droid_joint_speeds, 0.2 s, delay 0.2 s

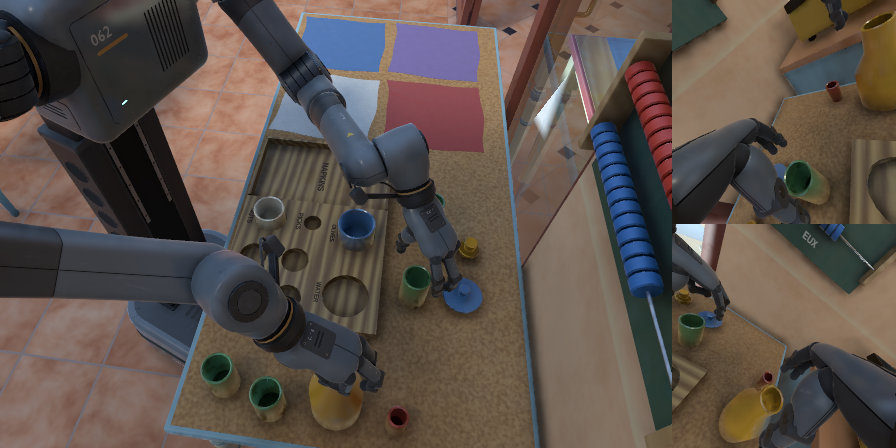R joints 97 81 -118 115 56 -31 63, 609 -240 196, 0 0 -100, 97 23 0, 81, tips 16 -2 123, 28 95 125, 6 95 125, -13 40 67. L joints 34 12 -33 88 17 -73 21, 641 15 113, 0 0 -100, -92 39 0, 87, tips 17 5 124, 28 -98 125, 6 -98 125, -13 -40 66. Torso joints 698. Base. Camera 719 -433 836, -29 51 -81, 87 49 0

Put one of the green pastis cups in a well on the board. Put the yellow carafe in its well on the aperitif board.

[-0.10, -0.05, 0.01, -0.05, -0.10, 0.05, 0.05, 0.26, 0.000, 0.012, 0.000, 0.001, -0.007, 0.000, 0.000, -0.013, 0.000, 0.000, 0.000, 0.000, -0.03, -0.01, -0.02, -0.07, -0.02, 0.08, 0.00, 0.20, 0.000, -0.012, 0.000, 0.001, 0.010, 0.000, 0.000, 0.013, 0.000, 0.000, 0.000, 0.000, 0.000, 0.000, 0.000, 0.00]
